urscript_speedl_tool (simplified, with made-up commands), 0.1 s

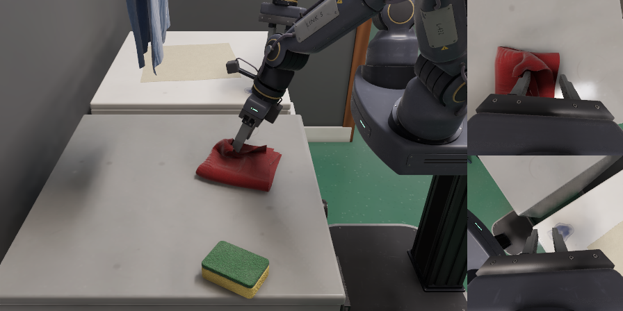R 112 458 1181, -14 95 -28, -89 0 46, 29. L 19 550 898, -39 92 3, 33 11 94, 60. Camera 590, 0 55 83, 100 0 0

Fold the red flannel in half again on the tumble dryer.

right: speedl(in_tool([0.000, 0.000, 0.000, 0.00, 0.00, 0.00]), a=5)
right: rq_move(189)
left: speedl(in_tool([0.011, 0.121, -0.007, 0.00, 0.00, 0.00]), a=5)
left: rq_move(116)
